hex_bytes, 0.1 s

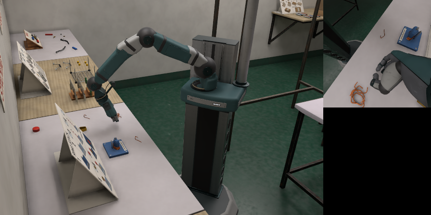R -238 865 1508, 16 77 62, 39 53 -75, 2, tips 18 34 106, 19 59 107, 6 43 74. Base. Camera 916, 1 47 88, 100 -2 0

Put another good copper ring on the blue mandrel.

82A7848857817AA662F9D800800800800800800800800800800800800
